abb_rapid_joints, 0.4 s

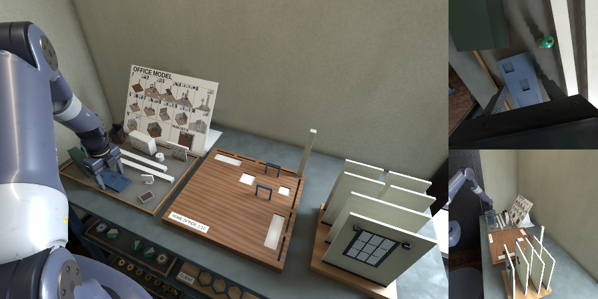R joints -39 64 75 0 41 -45, 454 326 23, 0 0 -100, 99 -11 0, 74. Torso joints 537. Base. Camera 61 -262 660, 71 28 -65, 37 -93 1
MoveAbsJ [-39.4,63.6,75.4,0.3,41.1,-44.7], vmax, fine, tool0;
g_MoveTo 74.1;
Set_torso [537.2];
Set_base [0.0,0.0,0.0];

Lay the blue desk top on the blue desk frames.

MoveAbsJ [-39.4,64.1,75.4,0.2,40.6,-45.1], vmax, fine, tool0;
